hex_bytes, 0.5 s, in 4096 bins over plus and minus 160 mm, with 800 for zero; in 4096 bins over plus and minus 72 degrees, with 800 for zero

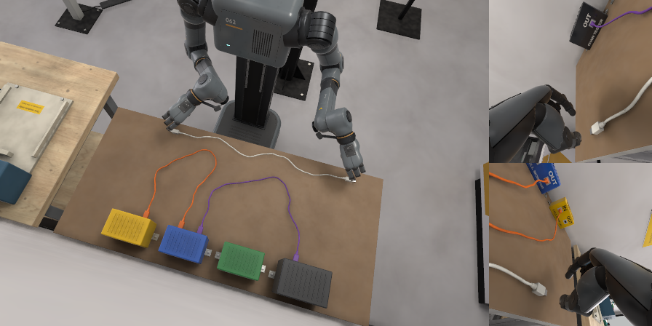R -238 1011 566, -58 81 8, -49 -27 -83, 18, tips 16 23 123, 26 70 125, 6 44 74, -13 40 66. L 469 1012 371, 53 82 -23, 0 27 96, 17, tips 16 -23 123, 26 -70 125, 6 -43 75, -13 -40 66. Base. Camera 1085, 5 93 37, 100 -5 0

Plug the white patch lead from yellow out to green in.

9AC76B976800800800D1B8008008008008008008008008008008008009178509E47DF7E77DCD13800800800800800800800800800800800800800800800
